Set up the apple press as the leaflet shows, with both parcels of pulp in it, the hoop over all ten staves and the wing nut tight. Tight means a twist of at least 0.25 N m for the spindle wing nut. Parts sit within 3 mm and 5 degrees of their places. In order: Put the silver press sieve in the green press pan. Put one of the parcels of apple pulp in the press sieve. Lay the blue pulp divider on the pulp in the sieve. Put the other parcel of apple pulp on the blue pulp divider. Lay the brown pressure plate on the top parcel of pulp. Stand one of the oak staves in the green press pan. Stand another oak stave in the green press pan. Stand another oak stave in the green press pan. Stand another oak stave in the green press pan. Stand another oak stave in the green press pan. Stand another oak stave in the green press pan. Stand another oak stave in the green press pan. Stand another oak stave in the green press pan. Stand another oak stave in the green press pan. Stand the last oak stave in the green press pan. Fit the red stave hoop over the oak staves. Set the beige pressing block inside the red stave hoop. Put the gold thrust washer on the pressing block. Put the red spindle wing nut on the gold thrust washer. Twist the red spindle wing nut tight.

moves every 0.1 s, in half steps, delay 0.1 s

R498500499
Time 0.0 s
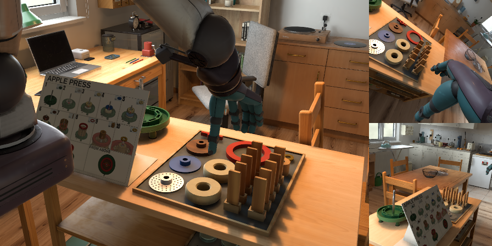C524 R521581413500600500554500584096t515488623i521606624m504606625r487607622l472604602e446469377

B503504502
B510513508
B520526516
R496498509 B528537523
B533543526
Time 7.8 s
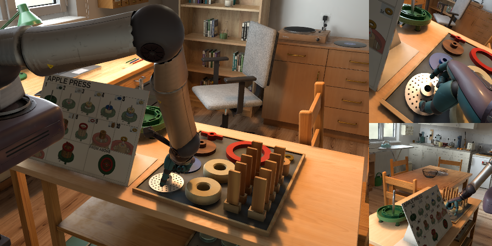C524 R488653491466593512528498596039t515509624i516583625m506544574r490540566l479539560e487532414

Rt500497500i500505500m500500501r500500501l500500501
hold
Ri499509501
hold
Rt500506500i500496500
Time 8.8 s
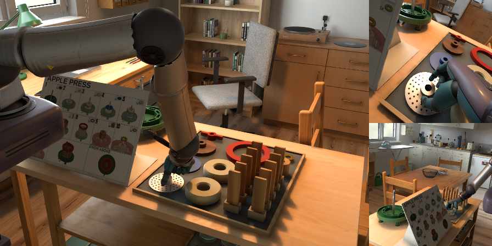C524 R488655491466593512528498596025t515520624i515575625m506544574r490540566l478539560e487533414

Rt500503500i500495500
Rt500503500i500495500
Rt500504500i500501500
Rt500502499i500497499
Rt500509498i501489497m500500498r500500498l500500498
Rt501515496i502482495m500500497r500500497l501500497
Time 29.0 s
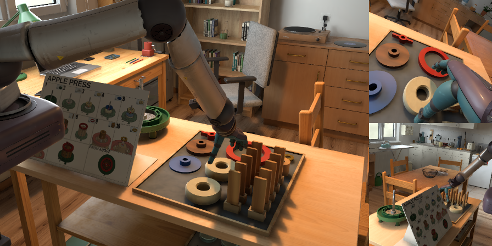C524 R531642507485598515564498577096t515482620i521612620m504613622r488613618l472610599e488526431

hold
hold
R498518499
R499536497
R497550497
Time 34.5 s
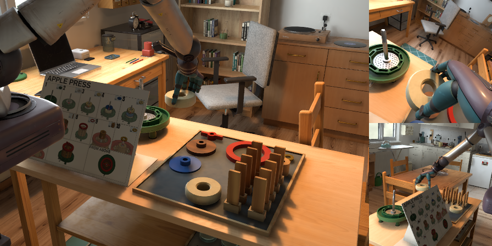C524 R497609547477597512536497593096t515491624i521602625m503603625r488598622l472598606e471500458

R413452601503476503500t501537503m501486501
R410462604503476503500
R409468605501476503500
R409476605500476504500
R409480605502476505500
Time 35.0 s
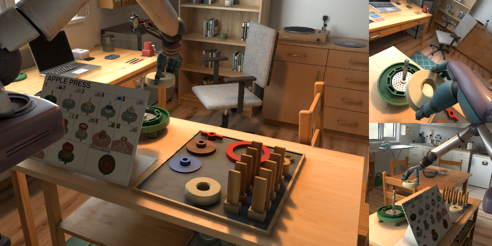C524 R479599568472596508519497598096t515491624i521602625m504604626r488598622l472598606e462499472

R414484599503476503500
R423492587503478503500
R445502560
R469514535502492501500
hold
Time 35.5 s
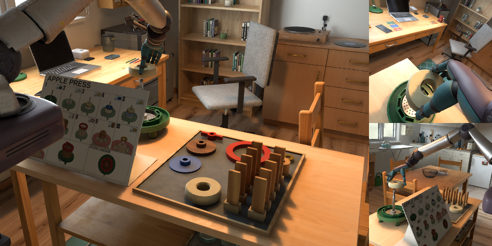C524 R461596589469595504502497600096t515491624i521602625m504604626r488598622l472598606e456505487

R497506503
hold
hold
hold
hold
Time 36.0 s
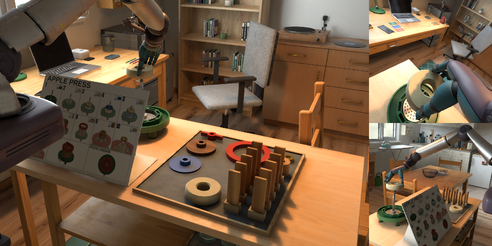C524 R459599592468595504500496600096t515491624i521602625m504604626r488598622l472598606e456508488

hold
R500496496
R500496494
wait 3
R500510500497500501500t500536503
R501526503
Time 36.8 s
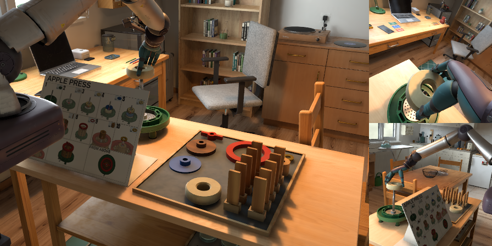C524 R459598591468595504500496600096t515491624i521602625m504604626r488598622l472598606e456507488

R499554502
R500578500498500499500
R501596498
R502608496e517576527
R502614496e516582524
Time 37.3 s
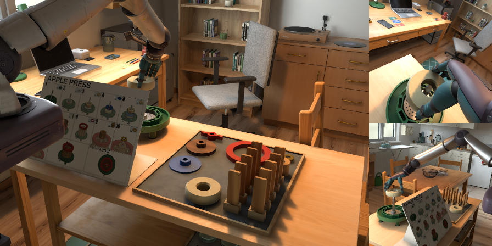C524 R459610592468595502500498600096t514491624i521602625m504604626r488598622l472598606e458515491

R499614497e514586523
R499602497t502535503i499482503m501485500e513580516
R499584497e510570513
R499564497e505554509
R499548497e502546512
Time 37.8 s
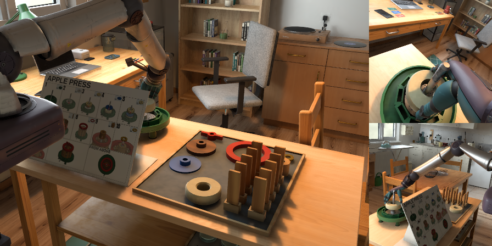C524 R459634592468595502500498600096t514490624i521601626m504603625r488598622l472598606e461531495

R499534497
R499526497
R501516498
hold
R501500498
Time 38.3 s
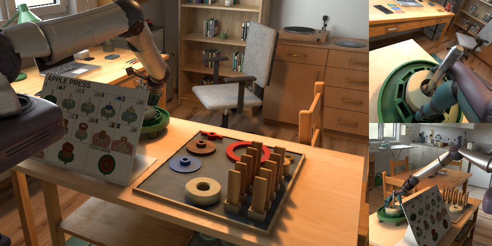C524 R459641592468595502500498600096t514490624i521601626m504603625r488598622l472598606e462538496

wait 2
Rt501518504i499492502m500493501
Rt499500500i500501500m500500501
Rt500498499i500502499m500502500r500502500l500502499
Rt500498499i500505498m500505499r500505500l500503498
Rt501493496i500511494m500509495r500515496l500512492
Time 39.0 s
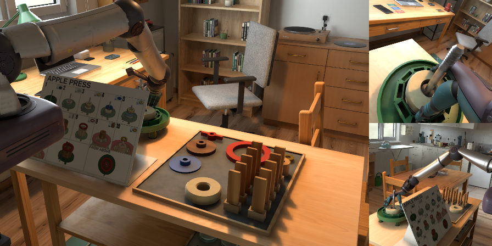C524 R459642592468595502500498600096t514487623i521602625m504604626r488598622l472598606e462538496

Rt501490495i500511495m500509495
R499500497t501494497i500510495m500506497
Rt500499499i500506496l500503498
hold
Ri501505497
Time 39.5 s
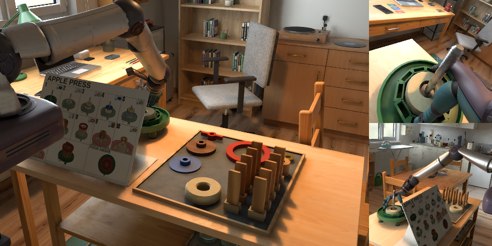C524 R459641592468595502500498600096t515480619i521609623m504614621r488613618l472610598e462538496

R504488495i501506496
R511472494
R528458479500506500500
R548454452502514501500
R568462424501524503500
R578472404501530503500
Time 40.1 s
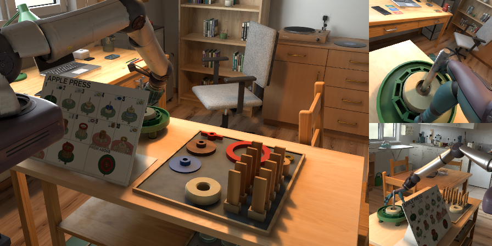C524 R463636589469595503503498600096t515481619i521611622m504614621r488613618l472611598e464533493

R582482395501534503500
R583488391499536502500
R582490389499536502500
R581492386499536502500
R579494386501534503500
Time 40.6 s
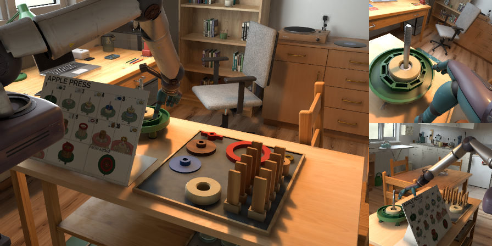C524 R480632569469594511527497596096t515481619i521611622m504614621r488613618l472611598e475523474

R576498382501534503500
R570502382501534503500
R563508379501532503500
R550516373501530503500
R538528371499526502500
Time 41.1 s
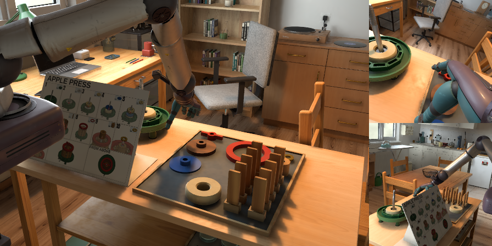C524 R496632545471594520550497587096t515481619i521611622m504614621r488613618l472611598e484522451

R524536378499522502500
R513544389500518500500
R507544414500514500500
R502538447
R500528474
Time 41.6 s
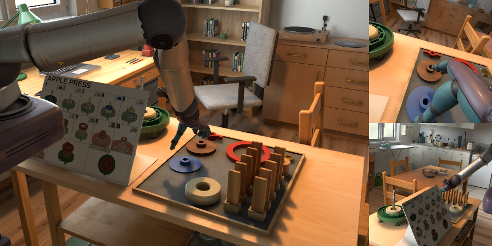C524 R502640521474593524563497578096t515481619i521611622m504614621r488613618l472611598e488530426

R499516491500502500500
hold
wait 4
R496498500
hold
hold
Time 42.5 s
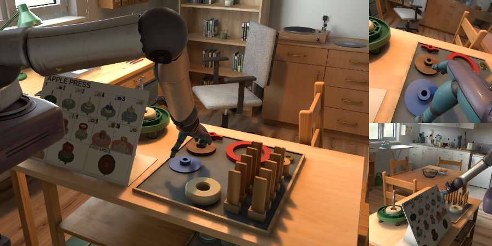C524 R502643518474593525564498576096t515481619i521611622m504614621r488613618l472611598e489534422

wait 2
Ri500503498m500498500
Rt500501501i498501499m500483502r500492502l500499501
Rt500504503i496498501m500454491r500460500l501481508
Rt501507504i495496501m502436465r501432475l504446504
Ri496496501m502452456r502441454l507432476
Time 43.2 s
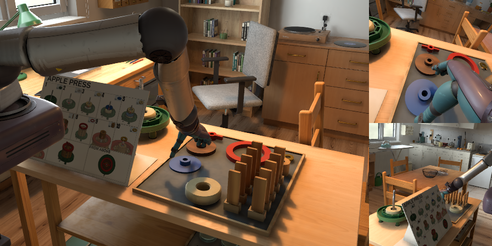C524 R502643519474593525564498576096t515481619i520610623m504603623r488608619l472610598e489534422

Rt500504502i498497501r502468451l505452456
Rm501494484r501493471l502481462
Rm501498494l500498483
Rm501498496r500500498
R498508499t500516501i499489501r500500499l501500496
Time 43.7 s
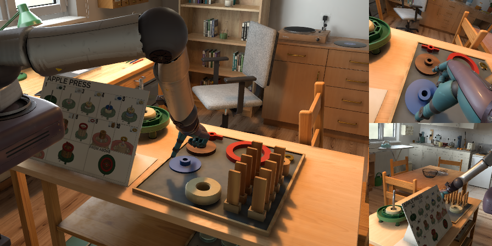C524 R502643519474593525564498576072t515488623i515606624m506544577r490540568l478539564e489534422

R498526499
R497542501t500514501i500486501
R498550499t500512500i500487500
R498546499t500506500i500487500
R498538499t500506500i500495500
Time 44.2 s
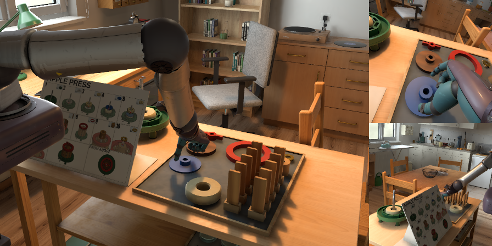C524 R502649519474593525564498576045t515506625i515589625m507543574r490540566l479539560e489540422

R498524499t500501500i500499500
R498512499t500509500i501492500m500500499r500500499l500501499
Rt500503500i500497500m499500500r500500499l500501500
Rt501510499i501489499m500500499l500500499
Rt500498500i500502500m500500501r500500501l500500501
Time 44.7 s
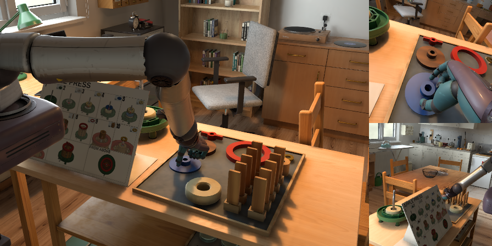C524 R502655519474593525564498576030t515515625i515578625m506543574r490540566l478539559e490545422

Ri500503500
hold
Rt500505500i500495500
Rt500505500i500495500l501500500
Rt500505500i500495500
